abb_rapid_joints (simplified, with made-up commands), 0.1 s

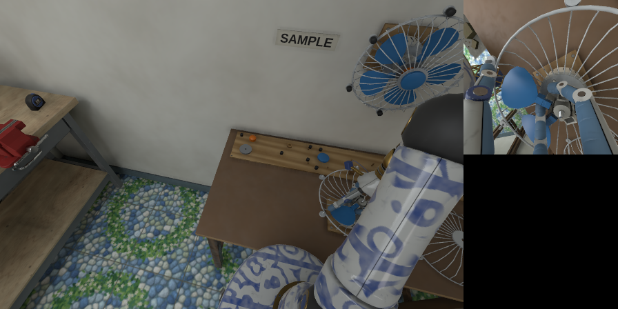R joints 13 32 -18 109 18 57 19, 405 -147 893, -18 22 -96, 45 -85 -28, 72, tips 0 -86 146, 19 10 146, -22 12 146. Torso joints 529. Base. Camera 14 169 1548, 61 14 -78, 23 -97 0
MoveAbsJ [13.1,32.1,-18.0,109.3,18.5,56.9,19.4], v10, fine, tool0;
g_MoveTo 72.5;
Set_thumb [0.0,-86.4,145.8];
Set_index [18.9,10.4,146.5];
Set_middle [-21.7,12.0,146.4];
Set_torso [529.5];
Set_base [0.0,0.0,0.0];

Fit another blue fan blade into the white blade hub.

MoveAbsJ [13.0,30.6,-18.5,109.0,17.8,58.5,20.0], v60, fine, tool0;
g_MoveTo 67.8;
Set_thumb [0.0,-85.7,145.7];
Set_index [13.2,14.4,143.5];
Set_middle [-15.7,12.0,145.4];
Set_base [0.1,-0.1,0.0];
